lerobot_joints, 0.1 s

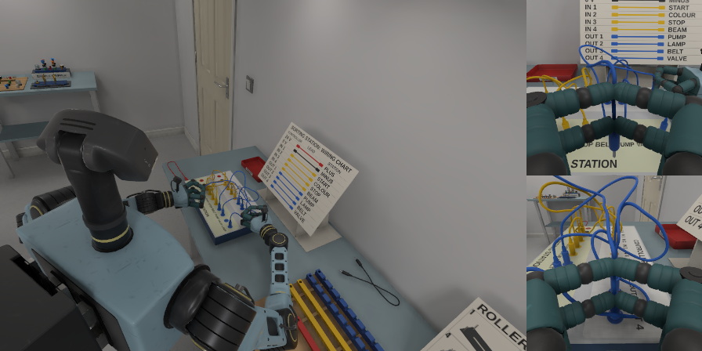R joints 27 17 -37 74 114 -32 3, 594 25 101, 50 86 -7, 87 -50 0, 0, tips 19 -5 109, 19 5 109, -19 7 110, -19 -7 109. L joints -11 52 -15 127 0 -10 134, 509 170 179, 86 -50 -7, -50 -87 0, 0, tips 19 5 109, 19 -6 109, -19 -6 108, -19 6 108. Torso joints 689. Base. Camera -127 -382 862, 73 37 -58, 50 -86 9
{"right_j1.pos": 27.0, "right_j2.pos": 16.7, "right_j3.pos": -36.9, "right_j4.pos": 74.3, "right_j5.pos": 113.9, "right_j6.pos": -31.7, "right_j7.pos": 3.0, "right_grip.pos": 0, "right_thumb_x.pos": 18.6, "right_thumb_y.pos": -4.8, "right_thumb_z.pos": 109.3, "right_index_x.pos": 18.6, "right_index_y.pos": 5.2, "right_index_z.pos": 109.2, "right_middle_x.pos": -18.6, "right_middle_y.pos": 6.8, "right_middle_z.pos": 109.5, "right_ring_x.pos": -18.6, "right_ring_y.pos": -6.6, "right_ring_z.pos": 109.2, "left_j1.pos": -11.2, "left_j2.pos": 51.8, "left_j3.pos": -15.2, "left_j4.pos": 126.7, "left_j5.pos": -0.2, "left_j6.pos": -9.9, "left_j7.pos": 134.0, "left_grip.pos": 0, "left_thumb_x.pos": 18.6, "left_thumb_y.pos": 5.2, "left_thumb_z.pos": 109.2, "left_index_x.pos": 18.6, "left_index_y.pos": -6.2, "left_index_z.pos": 108.9, "left_middle_x.pos": -18.6, "left_middle_y.pos": -6.3, "left_middle_z.pos": 108.3, "left_ring_x.pos": -18.6, "left_ring_y.pos": 6.4, "left_ring_z.pos": 108.5, "t1.pos": 689.4, "forward.pos": 0.0, "left.pos": 0.0, "turn_left.pos": 0.0}

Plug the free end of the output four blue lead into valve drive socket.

{"right_j1.pos": 26.9, "right_j2.pos": 17.2, "right_j3.pos": -37.1, "right_j4.pos": 75.2, "right_j5.pos": 113.5, "right_j6.pos": -31.4, "right_j7.pos": 4.0, "right_grip.pos": 0, "right_thumb_x.pos": 18.6, "right_thumb_y.pos": 9.1, "right_thumb_z.pos": 95.4, "right_index_x.pos": 18.6, "right_index_y.pos": -14.6, "right_index_z.pos": 88.4, "right_middle_x.pos": -18.6, "right_middle_y.pos": -12.3, "right_middle_z.pos": 88.5, "right_ring_x.pos": -18.6, "right_ring_y.pos": 12.4, "right_ring_z.pos": 89.1, "left_j1.pos": -11.3, "left_j2.pos": 51.9, "left_j3.pos": -15.1, "left_j4.pos": 126.9, "left_j5.pos": -0.1, "left_j6.pos": -10.0, "left_j7.pos": 134.0, "left_grip.pos": 0, "left_thumb_x.pos": 18.6, "left_thumb_y.pos": -2.1, "left_thumb_z.pos": 103.1, "left_index_x.pos": 18.6, "left_index_y.pos": 4.1, "left_index_z.pos": 100.7, "left_middle_x.pos": -18.6, "left_middle_y.pos": 2.9, "left_middle_z.pos": 101.1, "left_ring_x.pos": -18.6, "left_ring_y.pos": -2.7, "left_ring_z.pos": 101.3, "t1.pos": 689.1, "forward.pos": -0.1, "left.pos": 0.0, "turn_left.pos": 0.0}
